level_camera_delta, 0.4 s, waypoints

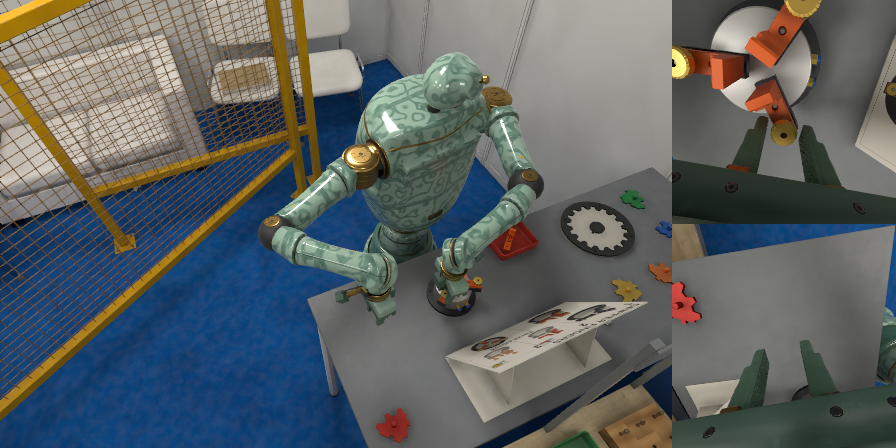R 50 1039 519, 1 100 0, -46 0 89, 35. L 260 1142 629, -1 100 0, 27 1 -96, 35. Base. Camera 2093, -4 79 62, 100 5 0

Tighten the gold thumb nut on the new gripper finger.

R500500500 L500500499501461500500 B500500500
